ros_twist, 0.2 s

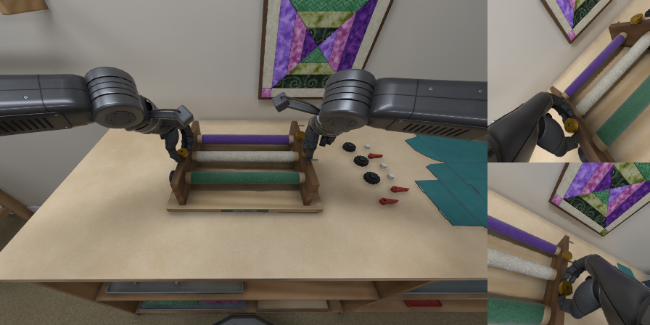R 525 -174 132, 0 1 -100, 95 -31 0, 33, tips 16 23 124, 24 71 126, 6 71 125, -10 40 65, -22 40 59. L 526 166 131, -1 1 -100, -98 21 1, 33, tips 15 -23 124, 24 -71 125, 7 -71 125, -10 -41 66, -21 -40 58. Base. Head 0 36. Camera 153 0 461, 71 0 -70, 0 -100 0

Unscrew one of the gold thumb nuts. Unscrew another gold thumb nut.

right_twist: {linear: {x: 0.000, y: 0.002, z: 0.000}, angular: {x: -0.02, y: -0.03, z: -1.48}}
right_gripper: {position: 0.033}
right_thumb: {thumb_x: 0.000, thumb_y: 0.000, thumb_z: 0.000}
right_index: {index_x: 0.000, index_y: 0.000, index_z: 0.000}
right_middle: {middle_x: 0.000, middle_y: 0.000, middle_z: 0.000}
right_ring: {ring_x: 0.000, ring_y: 0.000, ring_z: 0.000}
right_little: {little_x: 0.001, little_y: -0.003, little_z: 0.005}
left_twist: {linear: {x: -0.003, y: 0.002, z: -0.003}, angular: {x: -0.01, y: 0.00, z: -1.48}}
left_gripper: {position: 0.033}
left_thumb: {thumb_x: 0.000, thumb_y: 0.000, thumb_z: 0.000}
left_index: {index_x: 0.000, index_y: 0.000, index_z: 0.000}
left_middle: {middle_x: 0.000, middle_y: 0.000, middle_z: 0.000}
left_ring: {ring_x: 0.000, ring_y: 0.000, ring_z: 0.000}
left_little: {little_x: 0.003, little_y: 0.002, little_z: 0.006}
cmd_vel: {linear: {x: 0.000, y: 0.000}, angular: {z: 0.00}}
head: {pan: 0.00, tilt: 0.00}
